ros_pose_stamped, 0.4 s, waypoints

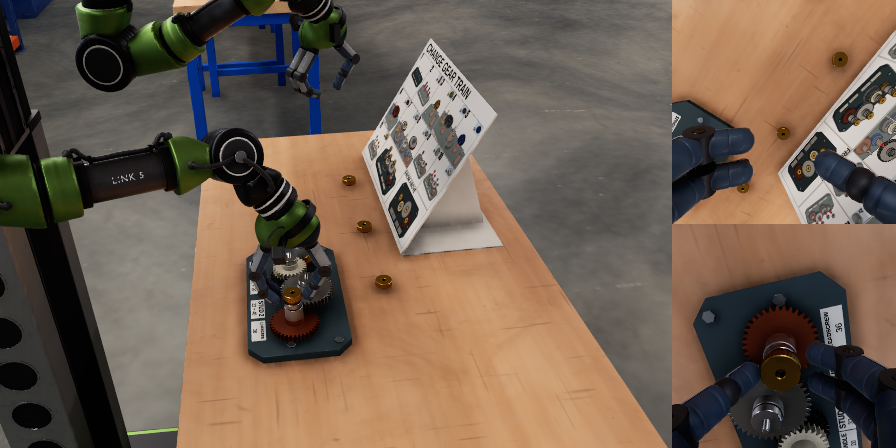R 329 -160 84, -2 -1 -100, -99 11 1, 32, tips 0 -25 145, 12 24 146, -12 24 146. L 418 202 252, 0 0 -100, 85 52 0, 38, tips 0 28 130, 12 -27 130, -12 -27 131. Base. Camera 327 -951 698, 8 84 -53, 99 -10 -2
right_pose: {position: {x: 0.3294, y: -0.1596, z: 0.0843}, orientation: {x: 0.668, y: -0.744, z: -0.002, w: 0.008}}
right_gripper: {position: 0.0321}
right_thumb: {thumb_x: 0.0000, thumb_y: -0.0250, thumb_z: 0.1452}
right_index: {index_x: 0.0115, index_y: 0.0240, index_z: 0.1463}
right_middle: {middle_x: -0.0115, middle_y: 0.0242, middle_z: 0.1465}
left_pose: {position: {x: 0.4183, y: 0.2020, z: 0.2516}, orientation: {x: 0.490, y: 0.872, z: 0.000, w: 0.000}}
left_gripper: {position: 0.0376}
left_thumb: {thumb_x: 0.0000, thumb_y: 0.0279, thumb_z: 0.1297}
left_index: {index_x: 0.0115, index_y: -0.0267, index_z: 0.1304}
left_middle: {middle_x: -0.0115, middle_y: -0.0269, middle_z: 0.1308}
base: {forward: 0.0000, left: 0.0000, turn_left: 0.000}

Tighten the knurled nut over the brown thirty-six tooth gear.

right_pose: {position: {x: 0.3320, y: -0.1598, z: 0.0864}, orientation: {x: 0.732, y: -0.681, z: 0.003, w: -0.003}}
right_gripper: {position: 0.0318}
right_thumb: {thumb_x: 0.0000, thumb_y: -0.0245, thumb_z: 0.1452}
right_index: {index_x: 0.0115, index_y: 0.0241, index_z: 0.1462}
right_middle: {middle_x: -0.0115, middle_y: 0.0236, middle_z: 0.1464}
left_pose: {position: {x: 0.4185, y: 0.2021, z: 0.2515}, orientation: {x: 0.490, y: 0.872, z: -0.001, w: 0.000}}
left_gripper: {position: 0.0373}
left_thumb: {thumb_x: 0.0000, thumb_y: 0.0276, thumb_z: 0.1299}
left_index: {index_x: 0.0115, index_y: -0.0268, index_z: 0.1303}
left_middle: {middle_x: -0.0115, middle_y: -0.0269, middle_z: 0.1306}
base: {forward: -0.0001, left: 0.0000, turn_left: 0.000}
